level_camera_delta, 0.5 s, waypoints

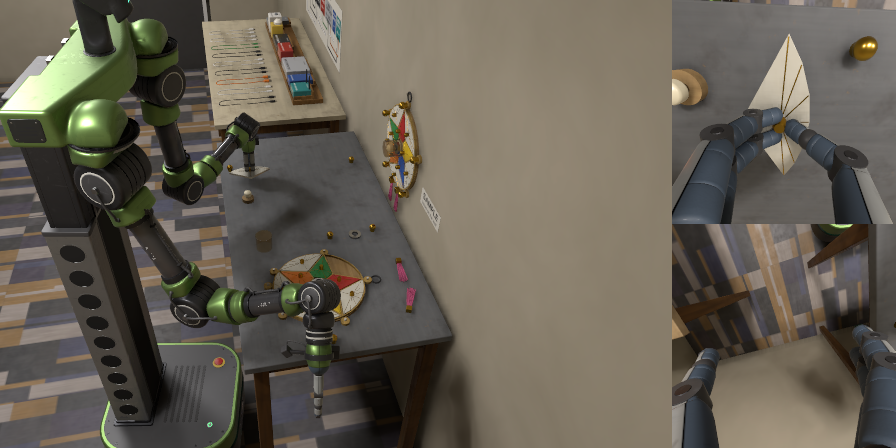R 0 1137 768, 0 100 0, -4 0 100, 126, tips 0 -75 146, 12 74 147, -12 74 147. L -291 1241 1813, 0 100 1, -17 -1 99, 1, tips 0 9 145, 12 -10 146, -12 -9 146. Base. Camera 2110, 2 64 77, 100 -4 0

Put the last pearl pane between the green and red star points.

R500501501t500500500i500500500m500500500 L560470420499519500499t500486493i500511495m500509496 B500499500
